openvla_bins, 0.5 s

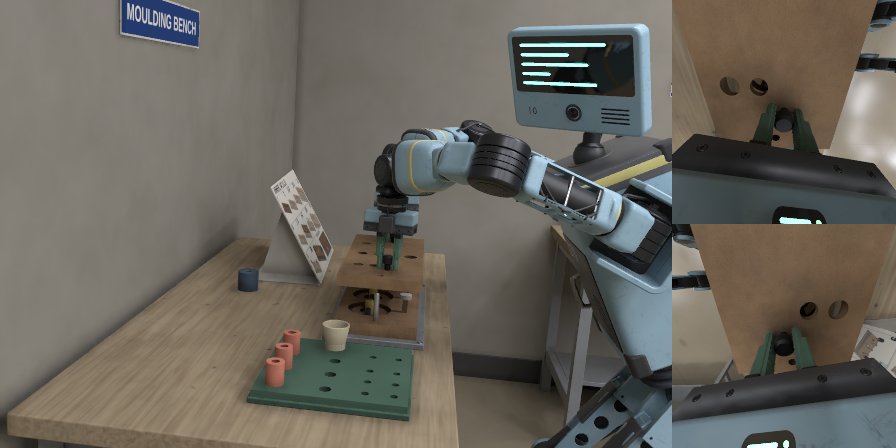R 151 35 1837, -5 98 20, -100 -4 -7, 23. L 115 88 1559, -6 98 19, 95 12 -31, 23. Base. Camera 519, 6 -98 -19

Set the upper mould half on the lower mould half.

129 134 136 129 127 127 0 126 133 136 128 128 128 1 128 128 128
